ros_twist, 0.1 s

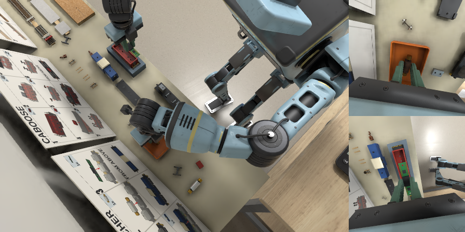R 508 -217 117, 0 1 -100, -99 -16 -1, 17. L 606 77 24, 0 2 -100, -99 -15 0, 19. Camera 681 310 888, -19 -28 -94, -83 56 1

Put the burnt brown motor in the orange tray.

right_twist: {linear: {x: 0.000, y: 0.000, z: 0.000}, angular: {x: 0.00, y: 0.00, z: 0.00}}
right_gripper: {position: 0.000}
left_twist: {linear: {x: 0.000, y: 0.000, z: 0.000}, angular: {x: 0.00, y: 0.00, z: 0.00}}
left_gripper: {position: 0.031}
